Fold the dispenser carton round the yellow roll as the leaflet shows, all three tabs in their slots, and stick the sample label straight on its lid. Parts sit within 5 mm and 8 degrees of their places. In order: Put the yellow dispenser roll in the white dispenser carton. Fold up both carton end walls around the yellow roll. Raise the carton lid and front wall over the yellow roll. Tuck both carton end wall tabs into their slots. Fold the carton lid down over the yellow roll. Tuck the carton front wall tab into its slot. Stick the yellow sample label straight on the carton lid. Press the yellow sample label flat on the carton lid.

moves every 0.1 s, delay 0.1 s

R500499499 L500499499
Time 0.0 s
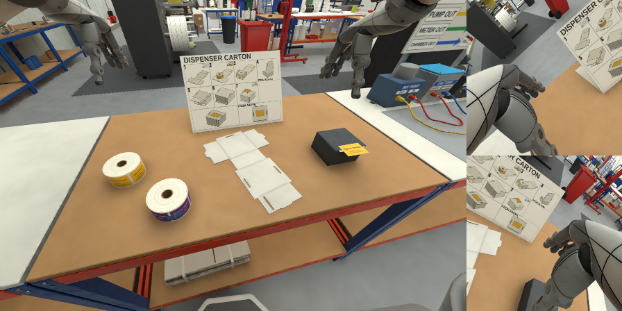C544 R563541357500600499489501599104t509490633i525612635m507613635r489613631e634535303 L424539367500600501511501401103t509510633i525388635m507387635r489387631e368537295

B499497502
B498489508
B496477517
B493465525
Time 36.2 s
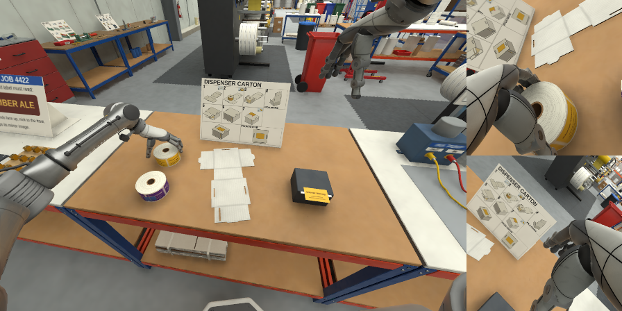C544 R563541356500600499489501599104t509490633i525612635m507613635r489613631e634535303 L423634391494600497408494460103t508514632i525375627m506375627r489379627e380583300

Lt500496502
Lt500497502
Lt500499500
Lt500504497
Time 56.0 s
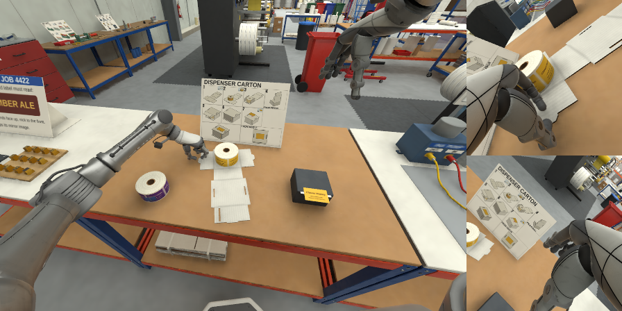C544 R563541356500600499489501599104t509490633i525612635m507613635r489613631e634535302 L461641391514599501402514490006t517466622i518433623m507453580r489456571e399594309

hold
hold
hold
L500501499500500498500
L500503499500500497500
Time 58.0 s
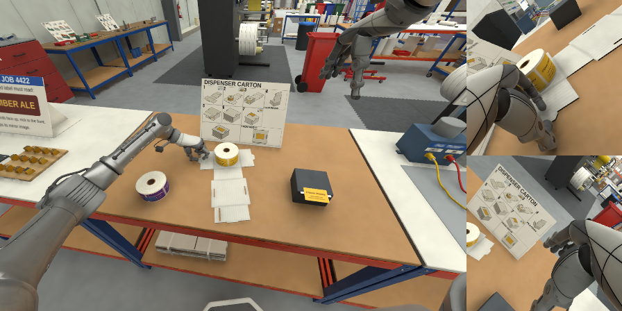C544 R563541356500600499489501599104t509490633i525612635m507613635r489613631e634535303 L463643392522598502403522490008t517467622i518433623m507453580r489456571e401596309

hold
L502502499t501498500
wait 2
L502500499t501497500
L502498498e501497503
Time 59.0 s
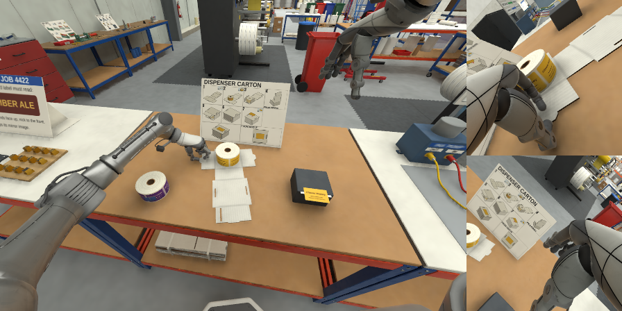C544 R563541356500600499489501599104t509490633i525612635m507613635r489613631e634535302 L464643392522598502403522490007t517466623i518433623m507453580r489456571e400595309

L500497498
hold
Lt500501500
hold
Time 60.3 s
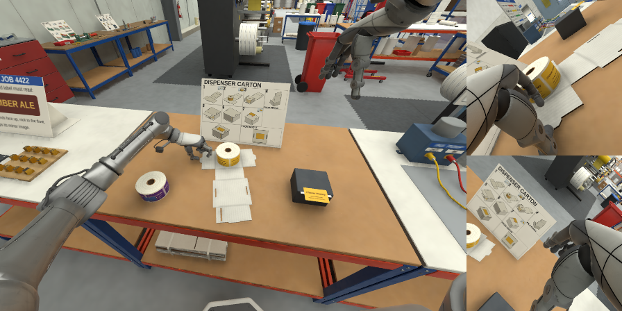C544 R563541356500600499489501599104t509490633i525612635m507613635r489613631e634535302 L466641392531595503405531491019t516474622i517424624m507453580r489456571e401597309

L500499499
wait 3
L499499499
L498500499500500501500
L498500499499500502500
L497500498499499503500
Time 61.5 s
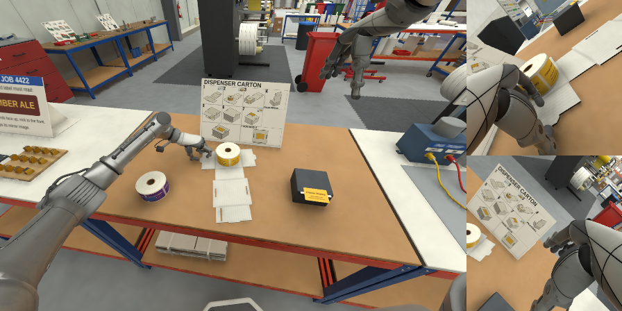C544 R563541356500600499489501599104t509490633i525612635m507613635r489613631e634535302 L465642392526596502404526490019t516474622i517424624m507453580r489456571e401597309

L500502498500500503500
L500501498500500503500
L500500499
L499500499500500501500
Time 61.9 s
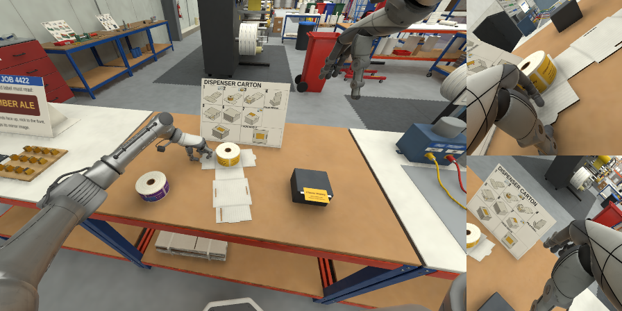C544 R563541356500600499489501599104t509490633i525612635m507613635r489613631e634535302 L465643392523597502403523490019t516474622i517424624m507453580r489456571e401596309

L500500499
L501500499
L502499499t500501500
L503499499
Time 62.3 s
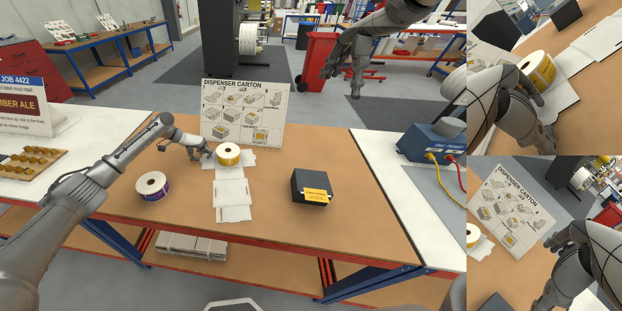C544 R563541356500600499489501599104t509490633i525612635m507613635r489613631e634535303 L465643392522598501403522490019t516474622i517424624m507453580r489456571e401596310

hold
L501500499
L501500499
hold
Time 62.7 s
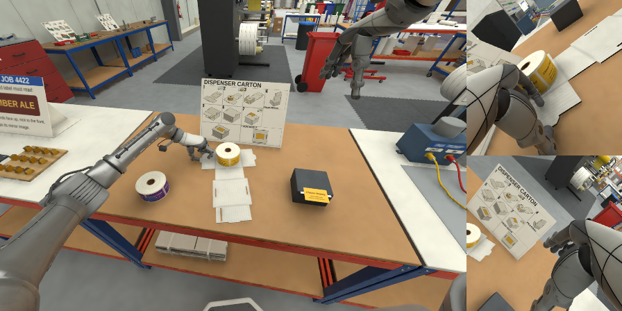C544 R563541356500600499489501599104t509490633i525612635m507613635r489613631e634535303 L466643392522598501403522490020t515475622i517424624m507453580r489456571e402596310

hold
Lt500499500
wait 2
L500499499
L501498499
L501497499
L501496499
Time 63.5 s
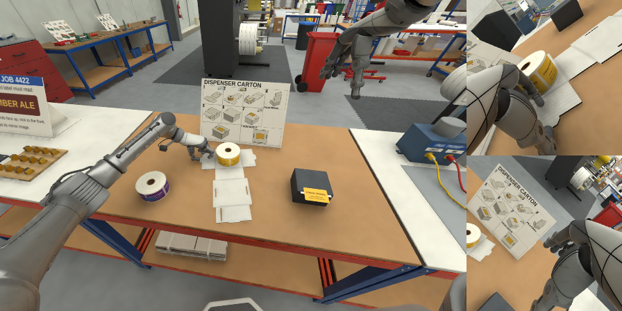C544 R563541356500600499489501599104t509490633i525612635m507613635r489613631e634535302 L467643392522598501403522490021t515476622i517424624m507453580r489456571e402596310

L501495499t500498500
L501494499
L502494498
L502493498t501497500
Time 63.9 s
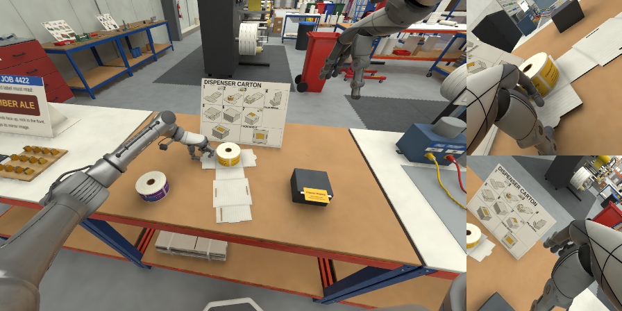C544 R563541356500600499489501599104t509490633i525612635m507613635r489613631e634535302 L467641392522597501403522490021t515476623i517424624m507453580r489456571e402595310

L501494499
L500496499t500499500
Lt500501500
hold
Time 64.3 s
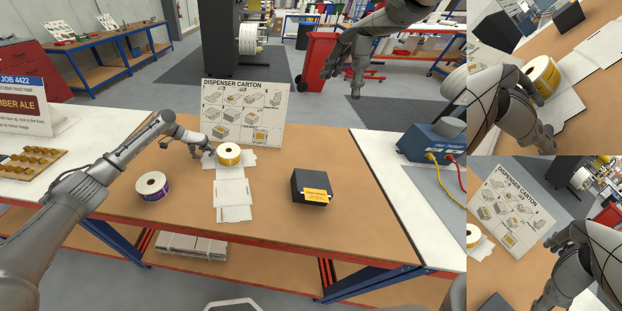C544 R563541356500600499489501599104t509490633i525612635m507613635r489613631e634535302 L468639392522597501403522490018t516473622i517424624m507453580r489456571e402595311

hold
hold
R495501498499499502500
R488505498497498505500
R480510498495496509500e497510507
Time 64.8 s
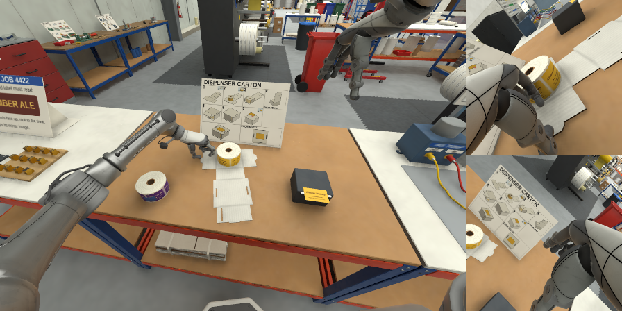C544 R561542356498600498488502599104t509490633i525612635m507613635r489613631e634535303 L468639392522597501403522490019t516474622i517424624m507453580r489456571e402595311

R472513497492495513500e497512507
R466514495490494518500
R460514492487494523500e495522510
R455512490483496527500e495524510
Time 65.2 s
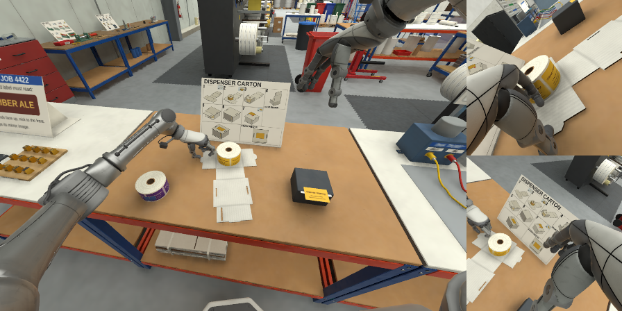C544 R548547354478596484479511597104t509490633i525612635m506613635r489613631e633540306 L468639392522597501403522490019t516474622i517424624m507453580r489456571e402595311

R452508489479497531500e494528510
R450502491474499536500e493535510 Le501498503
R453494496469503540500e492539509
R459486503465506543500e491543507
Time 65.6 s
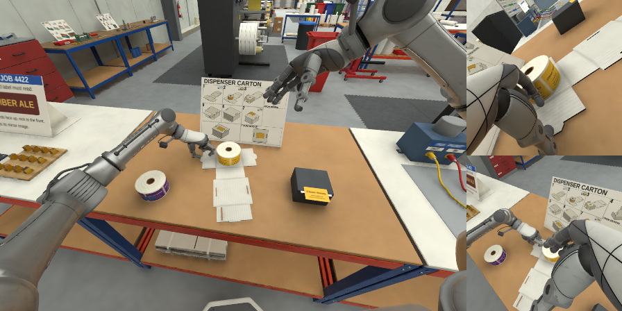C544 R527548349440566455466530589104t509490633i525612635m506613635r489613631e630551310 L468639392522598501403522490019t516474622i517424624m507453580r489456571e402594311

R469481512460509544500e492546503 L500499498
R481474521456512543500e493543500
R494468526453513541500e496537496
R506464526453511538500e499529493
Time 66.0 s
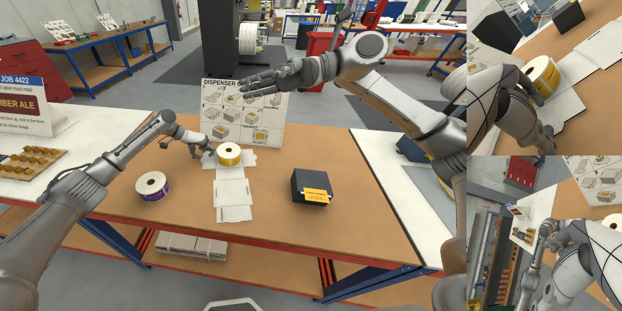C544 R515536355415489449451553569104t509490633i525612635m506613635r489613631e627567311 L468639392522598501403522490019t516474622i517424624m507453580r489456571e401594310

R515463526452509535500e502521491
R520469529450508532500e504515490
R523482535447507530500e505513490
R524500540444505527500e506512490
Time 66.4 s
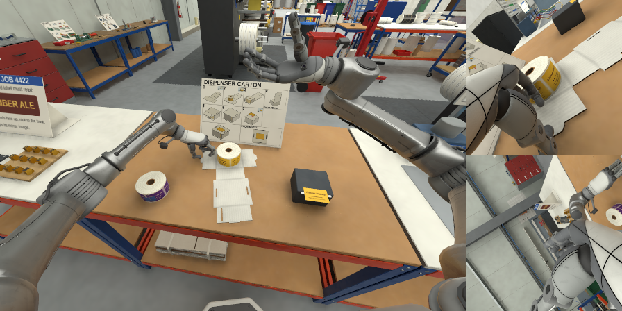C544 R522520370432427492429562533104t509490633i525612635m506613635r489613631e629576307 L468639392522597502403522490019t516474622i517424624m507453580r489456571e401594311

R523519542441505525500e506511489
R519538540439504522500
R513557533439503519500
R507572522438503516500
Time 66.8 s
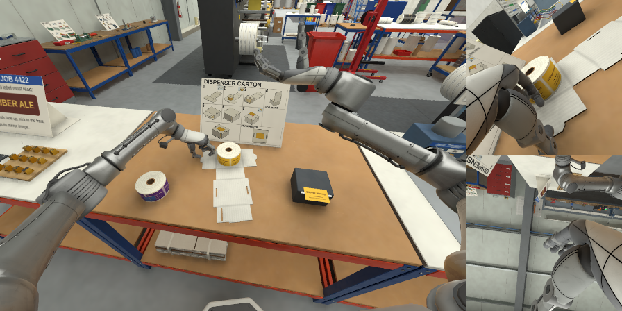C544 R532530391459432560411544490104t509490633i525612635m506613635r489613631e632579302 L468639392522597501403522490019t516474622i517424624m507453580r489456571e401594311

R502584510437502513500e507504489
R500587498438502510500
R503585489438504507500e505499493
R516568491441509506500e503494497
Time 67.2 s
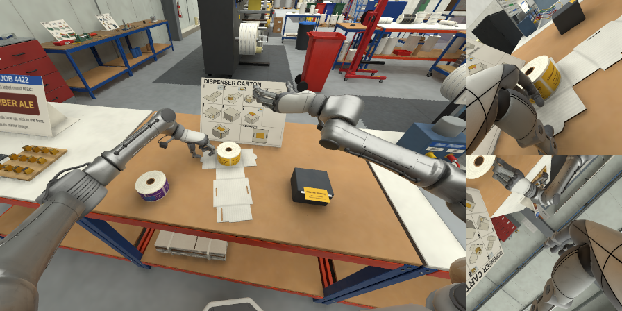C544 R534569396469500595405506469104t509490633i525612635m506613635r489613631e635581297 L468639392522597501403522490019t516474622i517424624m507453580r489456571e401594311

R527549495444513505500e503487502
R534529497450515504500e502483506
R533515493455515503500e501484507
R530505488460514503500e499485507
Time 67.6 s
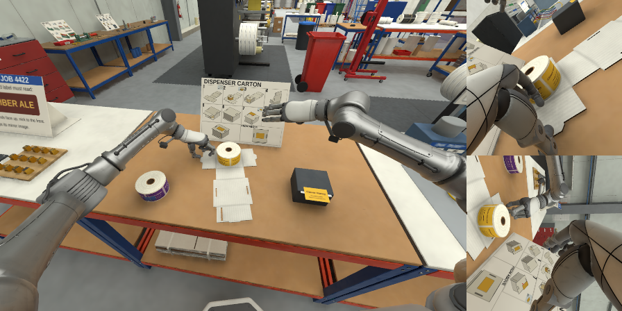C544 R547591393483567572402482493104t509490633i525612635m506613635r489613631e637578296 L468639392522597501403522490019t516474622i517424624m507453580r489456571e401594311

R526498484464513503500e499487506
R521494481468511503500e499488506
R516492481473509502500e498490506
R513490482477507502500
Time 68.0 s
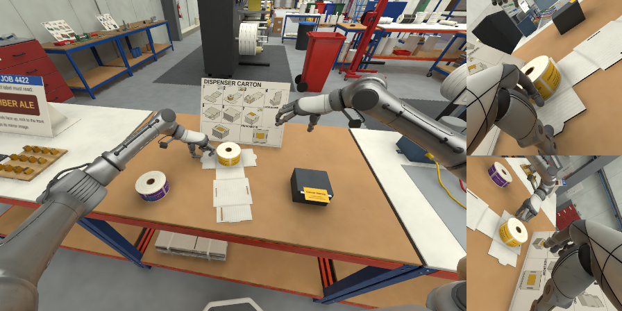C544 R558592384488594533404481520104t509490633i525612635m506613635r489613631e638572297 L468639392522597501403522490019t516474622i517424624m507453580r489456571e401594311

R510490483481505501500e498494505
R507491485485503501500
R505493490489502501500
R503494494494502500500
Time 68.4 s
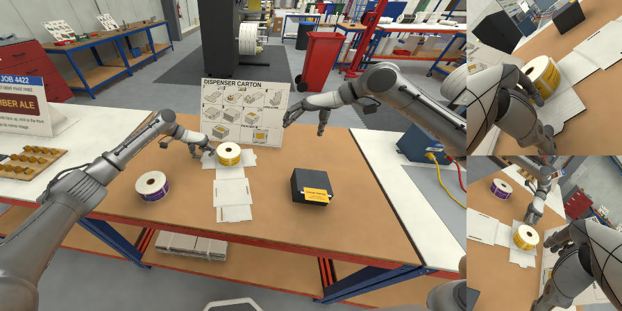C544 R562589377488599508406486531104t509490633i525612635m506613635r489613631e638569297 L468639392522597501403522490019t516474622i517424624m507453580r489456571e401594311

hold
R499499498499500500500
hold
R499499499
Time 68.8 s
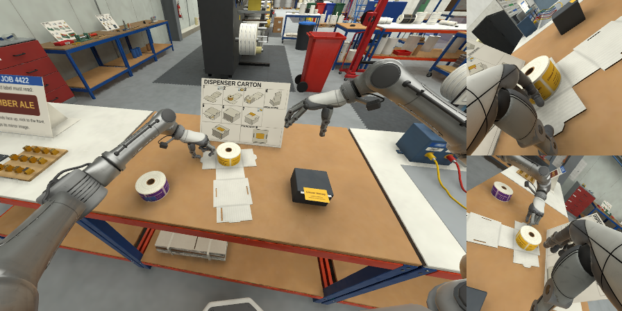C544 R563588376488599504406487533104t509490633i525612635m506613635r489613631e638567297 L468639392522597501403522490019t516474622i517424624m507453580r489456571e401594311

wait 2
R499498498
R498497498
R498498498
hold
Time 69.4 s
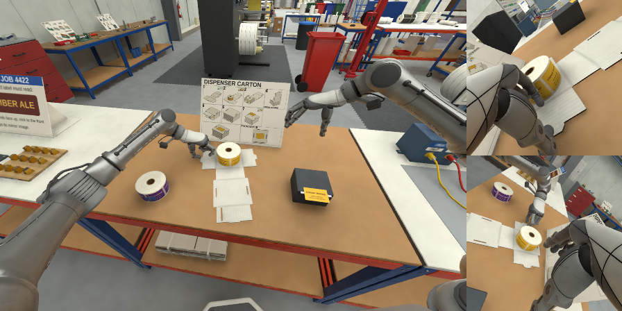C544 R563588375488599504406487533104t509490633i525612635m506613635r489613631e638567297 L468639392522597501403522490019t516474622i517424624m507453580r489456571e401594311

R499499498
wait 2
Ri499500500m499491500r500497500
Ri496500500m499468493r499473500
Ri493500500m499444471r499442481
